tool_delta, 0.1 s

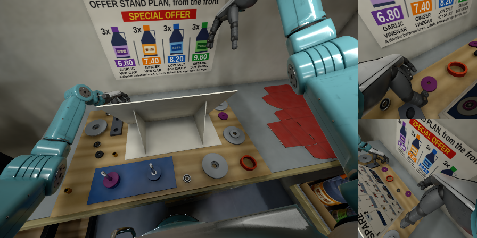R 142 165 479, -10 93 -35, -48 26 84, 96, tips 15 -12 123, 21 106 124, 4 106 125. L -264 468 487, 47 88 0, 0 0 -100, 42, tips 15 -8 117, 15 -86 118, 6 -44 74. Base. Camera 526, 0 75 66, 100 0 0

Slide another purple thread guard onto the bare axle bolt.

R500500500t500500500 L507500521500500500500t500500500m500500499
